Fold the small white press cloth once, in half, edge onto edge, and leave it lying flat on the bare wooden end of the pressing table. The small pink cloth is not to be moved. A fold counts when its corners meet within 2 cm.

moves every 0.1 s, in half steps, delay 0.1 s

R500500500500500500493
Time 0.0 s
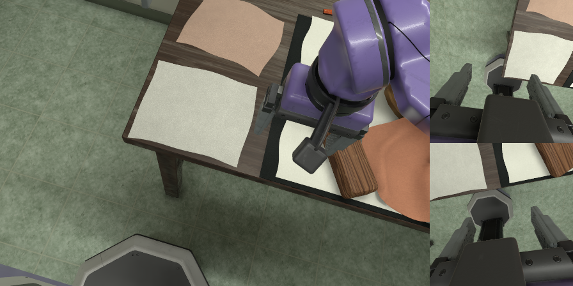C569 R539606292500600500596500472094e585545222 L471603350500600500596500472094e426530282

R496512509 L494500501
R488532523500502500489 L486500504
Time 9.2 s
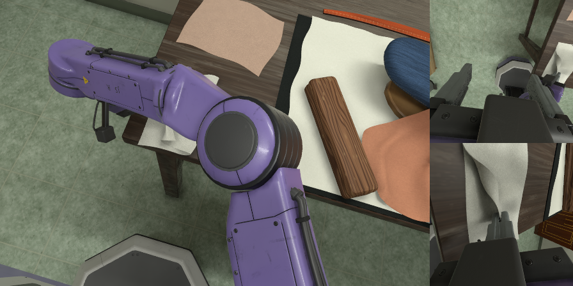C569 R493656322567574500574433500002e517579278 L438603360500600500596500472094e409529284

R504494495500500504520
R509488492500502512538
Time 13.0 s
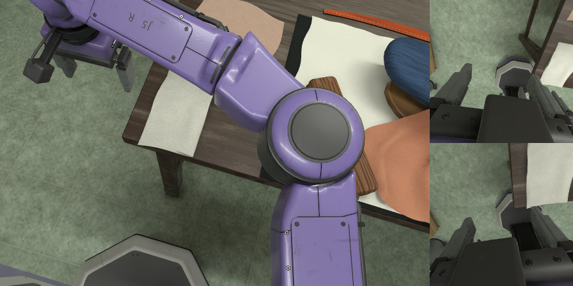C569 R462628326500600500597500477094e531575278 L438603360500600500596500472094e409529284

hold
hold
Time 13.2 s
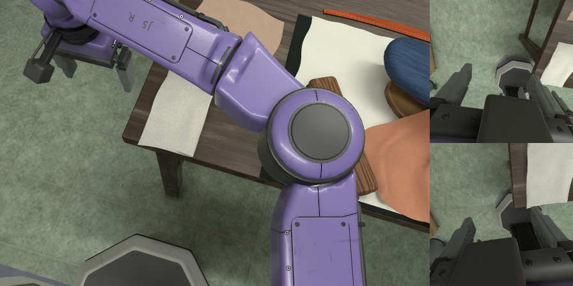C569 R462628326500600500597500477094e531575278 L438603360500600500596500472094e409529284

hold
hold
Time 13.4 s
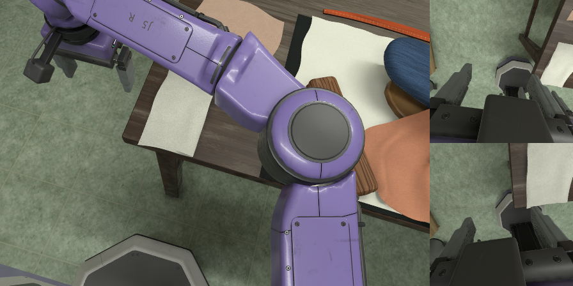C569 R462628326500600500597500477094e531575278 L438603360500600500596500472094e409529284

hold
hold
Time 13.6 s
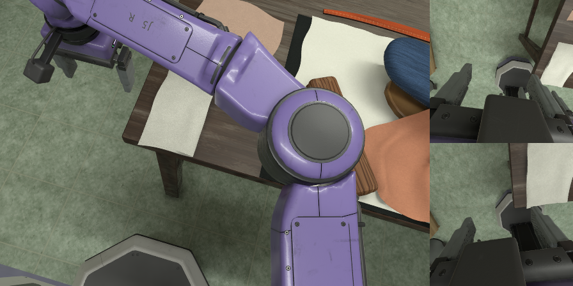C569 R462628326500600500597500477094e531575278 L438603360500600500596500472094e409529284

hold
hold
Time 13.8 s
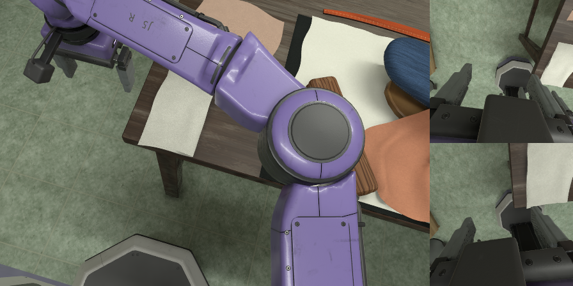C569 R462628326500600500597500477094e531575278 L438603360500600500596500472094e409529284

hold
hold
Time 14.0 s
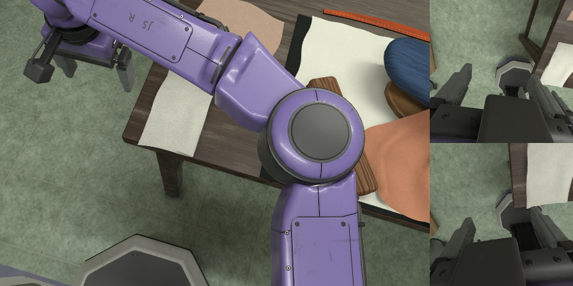C569 R462628326500600500597500477094e531575278 L438603360500600500596500472094e409529284

done
